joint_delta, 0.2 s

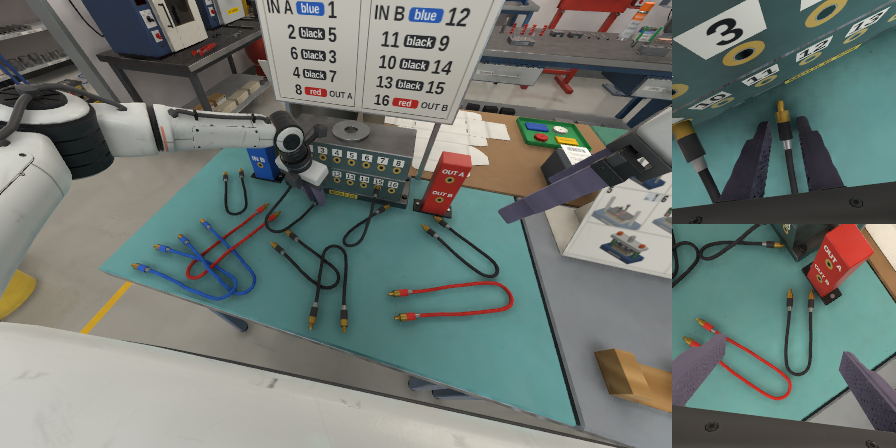R joints 101 67 -77 115 101 -89 9, 446 -253 1106, 26 23 -94, 67 -75 0, 128. L joints 90 30 -109 79 86 -56 27, 603 154 871, 26 -12 -96, -41 -91 0, 30. Torso joints 392. Base. Head 10 52. Camera 144 13 1354, 61 11 -79, 17 -98 0

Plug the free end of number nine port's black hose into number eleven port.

L494498500494498504498500 B500500500 E500500
